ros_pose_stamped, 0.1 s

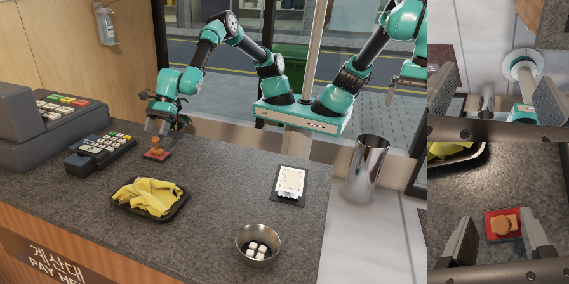R 887 -260 967, 63 11 -77, 16 -99 -1, 52. L 657 447 1147, 0 0 -100, 0 -100 0, 94. Camera 1500 394 1423, -72 -48 -50, -55 83 -1
right_pose: {position: {x: 0.8873, y: -0.2601, z: 0.9674}, orientation: {x: -0.937, y: -0.074, z: -0.340, w: 0.034}}
right_gripper: {position: 0.0524}
left_pose: {position: {x: 0.6570, y: 0.4474, z: 1.1472}, orientation: {x: 1.000, y: 0.000, z: 0.000, w: 0.000}}
left_gripper: {position: 0.0940}

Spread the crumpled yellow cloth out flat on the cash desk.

right_pose: {position: {x: 0.8914, y: -0.2429, z: 0.9783}, orientation: {x: -0.938, y: 0.003, z: -0.341, w: 0.064}}
left_pose: {position: {x: 0.6571, y: 0.4475, z: 1.1470}, orientation: {x: 1.000, y: 0.000, z: 0.000, w: 0.000}}
